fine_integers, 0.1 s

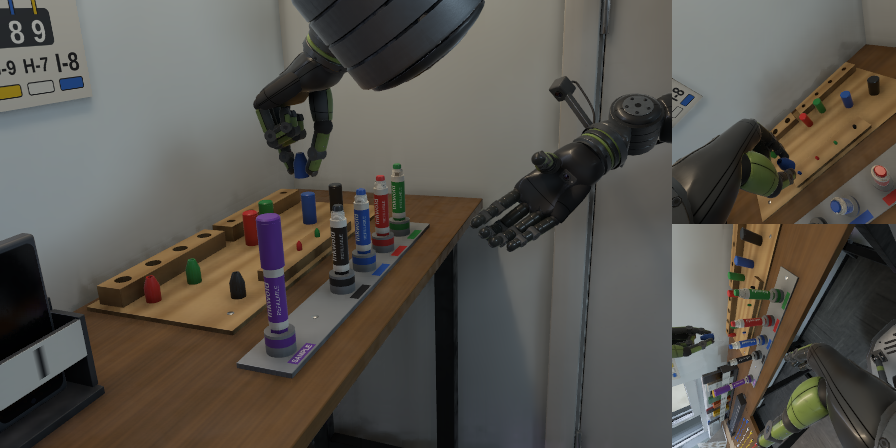R 232 113 833, -6 100 8, 61 10 -79, 96, tips 15 -12 123, 21 106 124, 4 106 125, -13 107 122, -28 104 102. L 413 287 884, 1 0 -100, -97 -24 -1, 4, tips 15 -35 124, 15 -63 125, 6 -45 63, -10 -42 56, -22 -41 51. Camera -161 775 1045, 70 -65 -30, -70 -71 -6
23242,11307,83299,-14158,-5329,-4838,9600,1503,-1196,12309,2108,10565,12424,398,10619,12530,-1252,10670,12162,-2813,10438,10222,41308,28685,88440,-24707,19332,-65,398,1507,-3496,12413,1523,-6301,12497,645,-4485,6273,-1041,-4230,5604,-2180,-4141,5080

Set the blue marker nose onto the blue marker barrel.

23241,11317,83303,-14160,-5331,-4843,9600,1493,-1193,12310,2112,10562,12425,393,10616,12531,-1256,10666,12164,-2816,10434,10224,39028,26832,88785,-24727,19373,-16,0,1615,-4435,12145,1641,-5453,12261,641,-4488,6266,-1001,-4183,5642,-2134,-4143,5065
